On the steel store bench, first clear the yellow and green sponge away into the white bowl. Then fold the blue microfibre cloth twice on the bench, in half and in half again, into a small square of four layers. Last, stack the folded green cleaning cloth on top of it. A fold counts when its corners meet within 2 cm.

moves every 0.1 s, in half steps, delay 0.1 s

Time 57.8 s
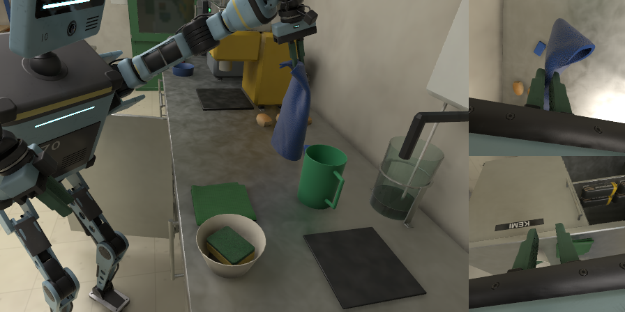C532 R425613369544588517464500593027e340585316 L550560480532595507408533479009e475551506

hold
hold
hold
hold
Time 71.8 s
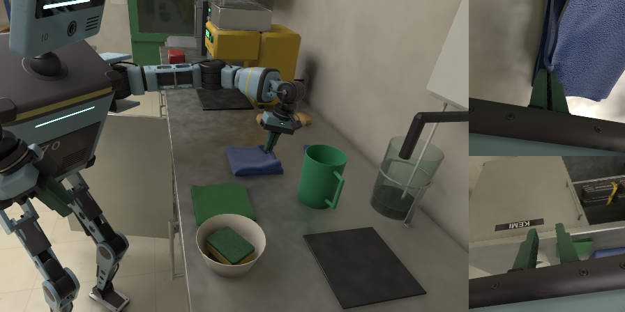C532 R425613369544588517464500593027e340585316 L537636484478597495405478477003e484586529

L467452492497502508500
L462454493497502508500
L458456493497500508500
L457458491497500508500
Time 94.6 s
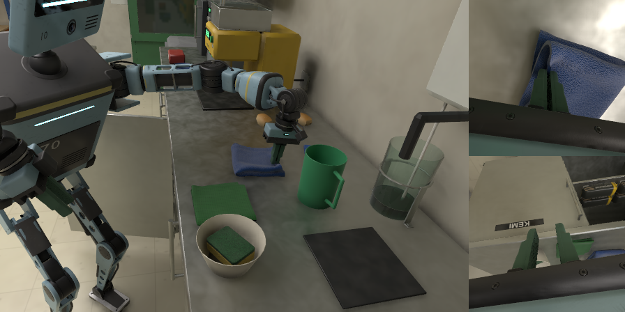C532 R425613369544588517464500593027e340585316 L542638466490600498403490477006e486584515

L510494502
L508490503500500500510
L507478501501500497500
L507466501502500495511
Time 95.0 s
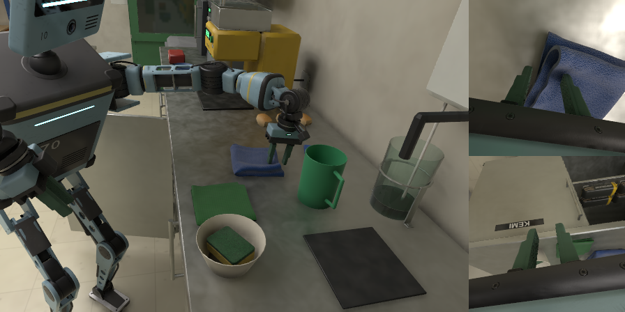C532 R425613369544588517464500593027e340585316 L544638466490599498403490477043e486584513

L505458502503500492500
L504454503502500490515
L505446504502500490500
L505444504503500492500
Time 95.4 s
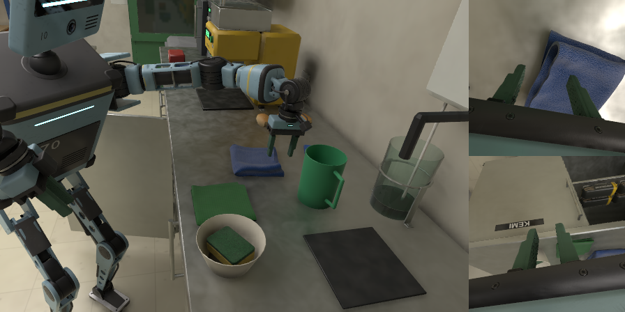C532 R425613369544588517464500593027e340585316 L545629467496600499403496477068e486580514

L502464504502500495500
L500488500
hold
hold
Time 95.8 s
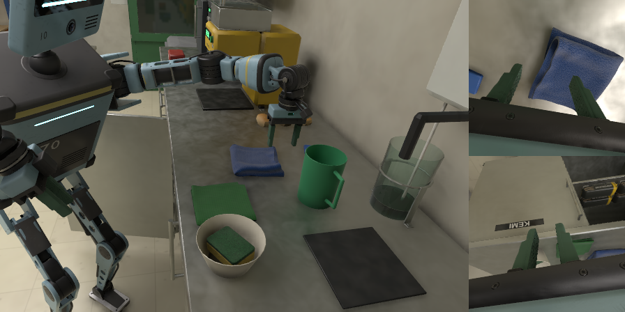C532 R425613369544588517464500593027e340585316 L546621467500600500403500477070e485577514

L466500473501500497506e497490515
L433500445503500496511e493486522
L418500434503500496500e494486514
L420500433502500495506
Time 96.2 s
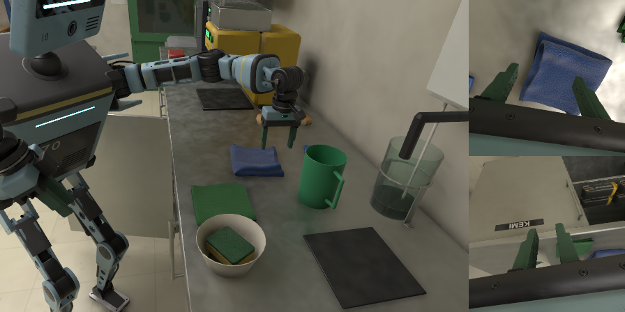C532 R425613369544588517464500593027e340585316 L541621463501600500403501477079e484575517

L419502436
L418500434501500497505
L418500434501500497500
L420500433502500495506
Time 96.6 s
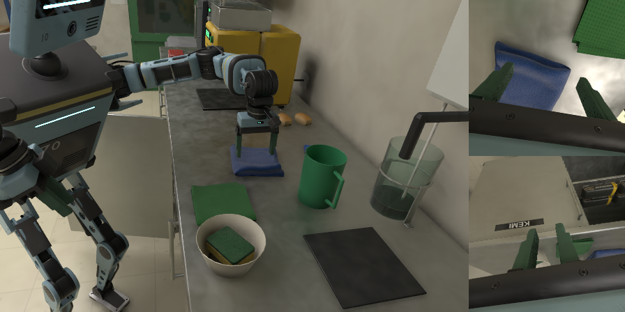C532 R425613369544588517464500593027e340585316 L521621448506600502403506477092e484573516

L421502435
L420502433501500497505e498484456
L420502433501500497500e495480451
L423502434502500495503
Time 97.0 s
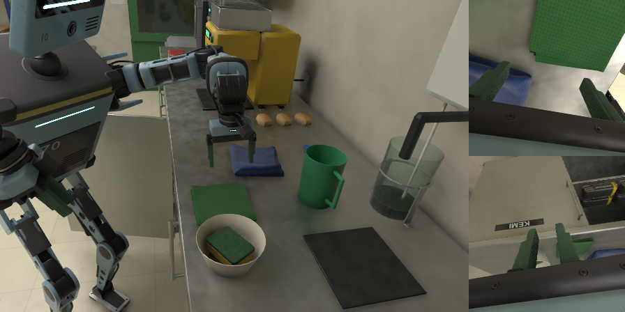C532 R425613369544588517464500593027e340585316 L504622433509600502403509477103e484570508

L438514437
L458526441501500497500
L480540448
L495544455
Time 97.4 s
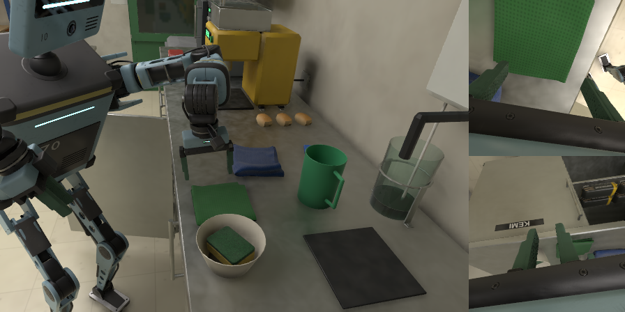C532 R425613369544588517464500593027e340585316 L491624420512599503403513477106e482569496

L501530475
hold
hold
hold
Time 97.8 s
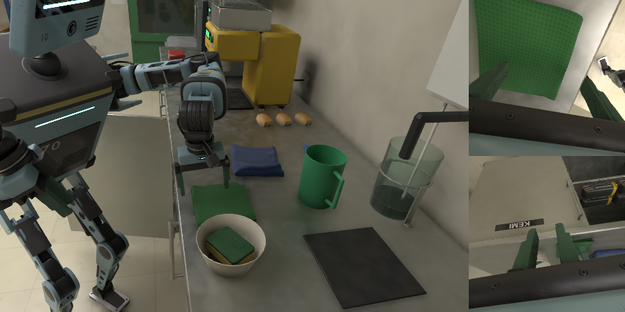C532 R425613369544588517464500593027e340585316 L490631414512599503403513477106e482572490

L496524497
L494548497
L495550498
L498534501
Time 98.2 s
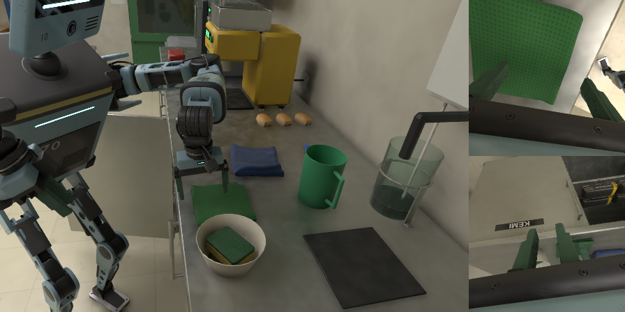C532 R425613369544588517464500593027e340585316 L489634414512599503403513477106e483574489

L500518500
L500506500
hold
hold
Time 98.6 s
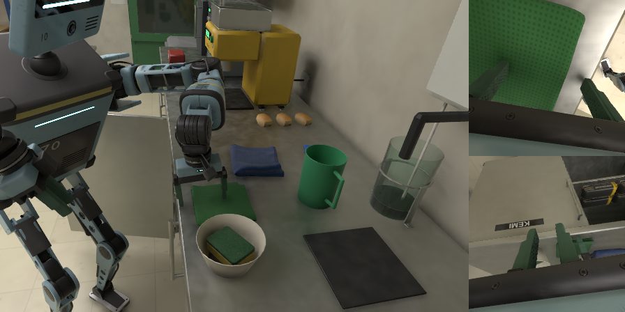C532 R424613369544588517464500593027e340585316 L489639414513599503404513477106e483576489

L490506498
L474506493
L459510490503500496500
L454516490505500484500
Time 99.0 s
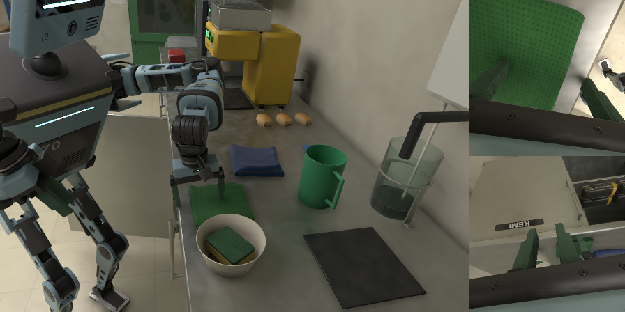C532 R425613369544588517464500593027e340585316 L486640413514599503404515477107e483576488

L454520490508500476500
L454520490509502473500
L457518491508502471500
L458520493509500470500
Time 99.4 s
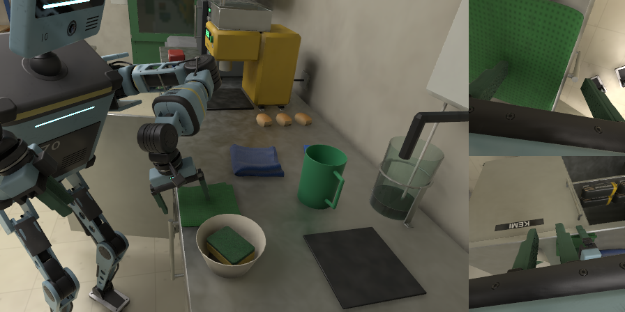C532 R425613369544588517464500593027e340585316 L477642411534594508409535479107e480573480

L460522492509500470500
L461522491509500470500
L469520493507500478500
L482514496
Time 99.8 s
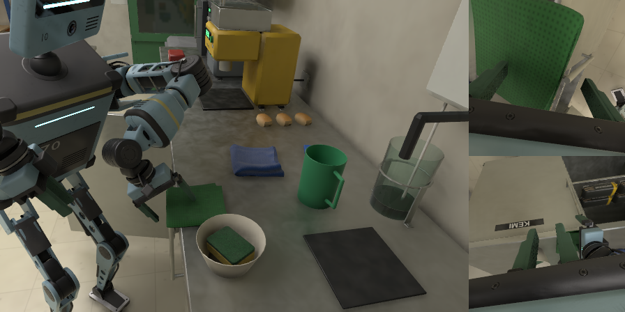C532 R425613369544588517464500593027e340585316 L470645409556582513420557481108e473571467

hold
hold
hold
L492498502501502502488
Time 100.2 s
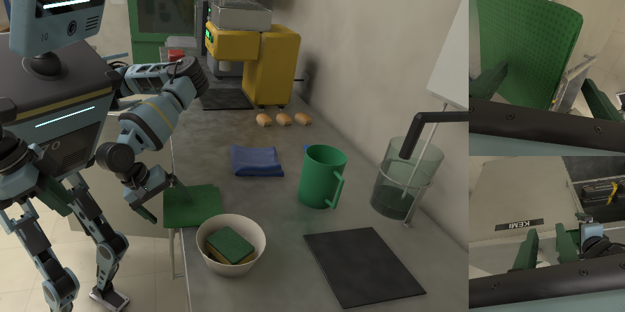C532 R425613369544588517464500593027e340585316 L469646409558580514422560481108e471571464

L490488503503504496468
L491488500503504489500
L497490499505502484473
L507490501506500481500
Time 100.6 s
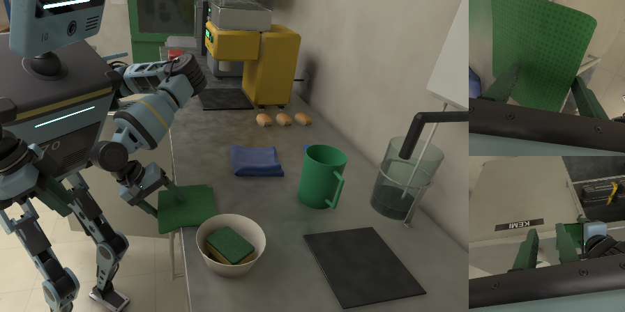C532 R425613369544588517464500593027e340585316 L468643409564576514426565484070e470569463

L518488504504498482490
L525488505502498487476
L517486502500498496490
L505478502500500500460
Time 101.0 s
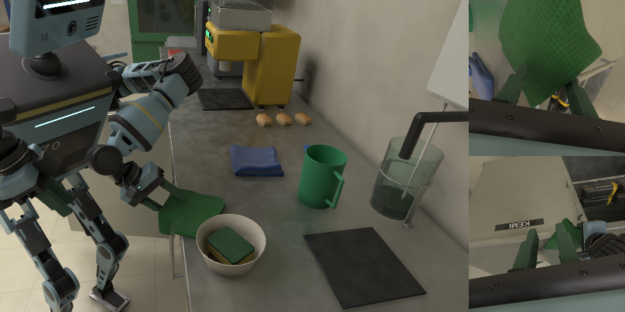C532 R425613369544588517464500593027e340585316 L470641410571569516433573486049e467568460

L503470501500500500460
L503466501498500505460
L504462500498500513500
L510454502495500521500
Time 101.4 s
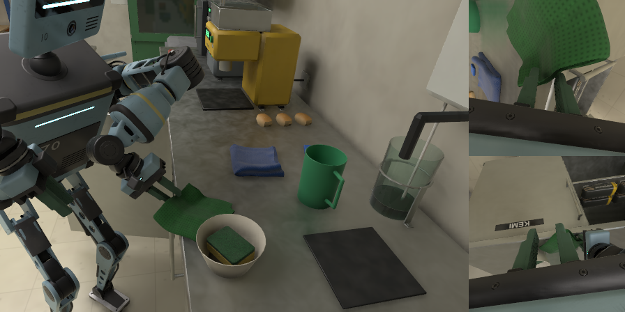C532 R425613369544588517464500593027e340585316 L471634410569571515431571485023e468564462

L513448502494500523500
L510464502497500515500
L504488500498500505500
hold
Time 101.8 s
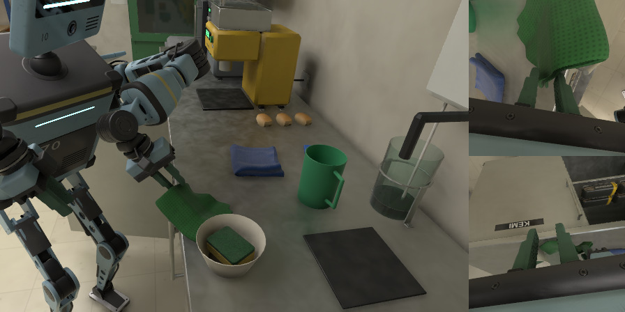C532 R425613369544588517464500593027e340585316 L473626410560579514423561483023e471561471

hold
L497502504501484497500
L494504505501470497500e486502473
L491506505503464496500e477492469
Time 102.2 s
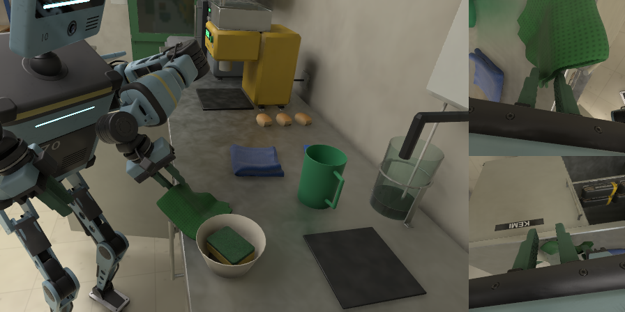C532 R425613369544588517464500593027e340585316 L473626410559579516424561480023e471561470

L492504506503464496500e473484469
L492504506503464496500e476490472
L492504506501464497500e477492474
L491514505501466497500e476496472
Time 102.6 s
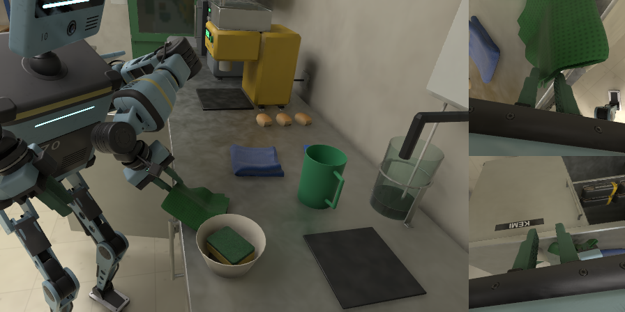C532 R425613369544588517464500593027e340585316 L471627412554577534435564459023e465559463

L492518502503468496500e481506472
L494528501504468495500
L496536500504472495500
L498526501504484498500
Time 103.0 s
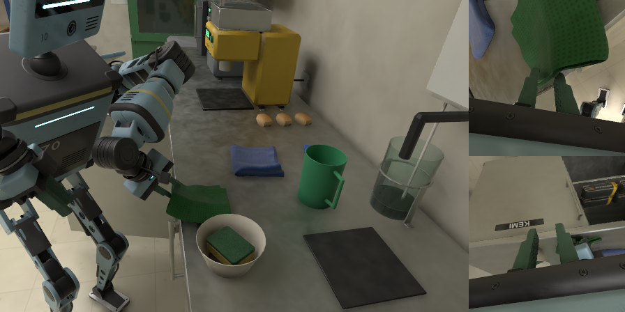C532 R425613369544588517464500593027e340585316 L470631412547575546447566447023e461561457

hold
hold
L498502501498500501500
L500502500
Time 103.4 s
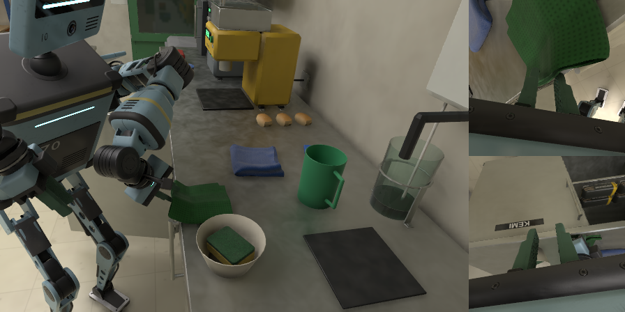C532 R425613369544588517464500593027e340585316 L469634413545574551451568445023e461564454

hold
L496512500500502500500
L492524497502504499519
L492528497503506501500
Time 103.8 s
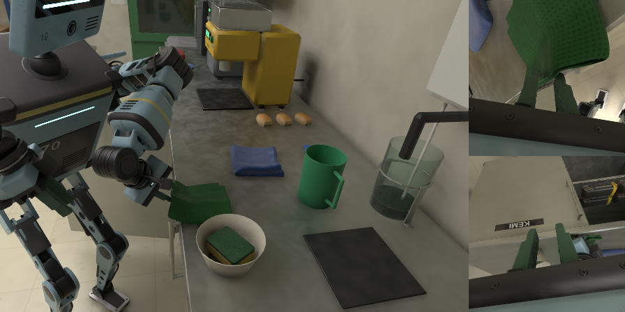C532 R425613369544588517464500593027e340585316 L469634413545573551452568444023e461564454

L497524499501506502538
L499512498500508500500
L497508499500510500511
L501506497502520499500
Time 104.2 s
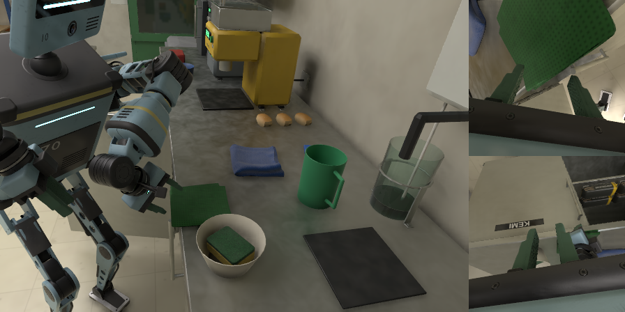C532 R425613369544588517464500593027e340585316 L468639412548572550450569448065e460566452

L507506496501530497503
L509504495501536497500
L509502495501538497500
L508504494499538498500
